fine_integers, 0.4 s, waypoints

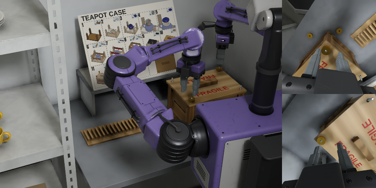R 642 -166 228, 1 0 -100, -92 40 -1, 38. L 476 32 211, -2 -2 -100, 78 63 -2, 38. Base. Camera -871 628 1133, 80 -24 -54, -28 -96 1
64161,-16556,22797,-17185,26211,-83,3836,47564,3246,21096,-13463,-28310,356,3828,0,0,0

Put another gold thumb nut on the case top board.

56844,-12695,24156,-23339,20980,-53,3835,48207,5870,21631,-5694,-30684,1425,3828,-2,1,1
